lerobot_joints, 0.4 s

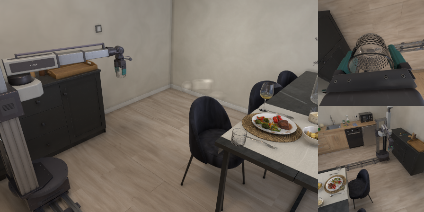R joints 11 168 173 0 -90 -11, 777 -144 145, 0 0 -100, 0 -100 0, 81. Torso joints 658. Base. Camera -395 -1729 786, 64 62 -44, 69 -72 0
{"j1.pos": 11.2, "j2.pos": 168.4, "j3.pos": 172.6, "j4.pos": 0.0, "j5.pos": -90.0, "j6.pos": -11.2, "grip.pos": 87, "t1.pos": 658.0, "forward.pos": 0.0, "left.pos": 0.0, "turn_left.pos": 0.0}

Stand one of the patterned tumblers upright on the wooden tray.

{"j1.pos": 8.5, "j2.pos": 163.2, "j3.pos": 167.4, "j4.pos": 0.0, "j5.pos": -90.0, "j6.pos": -8.5, "grip.pos": 76, "t1.pos": 658.9, "forward.pos": 0.0, "left.pos": 0.0, "turn_left.pos": 0.0}
